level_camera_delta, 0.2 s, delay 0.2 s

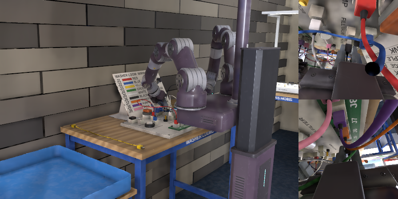R 286 409 1762, -41 78 -47, 76 0 -65, 17. L 95 409 1839, 45 72 53, -76 0 65, 17. Base. Camera 479, 0 20 98, 100 -1 0

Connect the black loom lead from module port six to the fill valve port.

R500511500500500500483 L500511501501501499483
